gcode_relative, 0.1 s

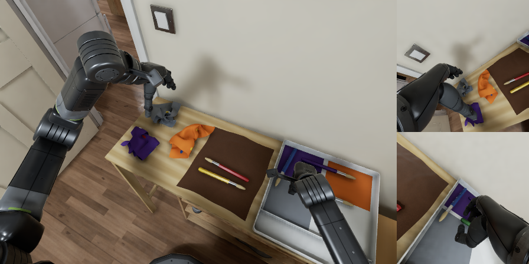R 573 -238 896, 0 0 -100, 100 3 0, 14, tips 17 27 106, 17 68 108, 6 44 74, -10 40 66, -22 39 59. L 498 190 1184, 0 0 -100, -100 0 0, 96, tips 15 12 123, 21 -106 124, 4 -106 125, -13 -107 122, -28 -104 102. Base. Camera 182 -123 1613, 50 31 -81, 47 -88 -5

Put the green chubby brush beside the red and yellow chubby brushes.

T1 G91 G1 X5.1 Y-16.6 Z-0.6 A0.0 B0.1 C0.2 S14.0
T2 G91 G1 X0.0 Y-0.3 Z0.1
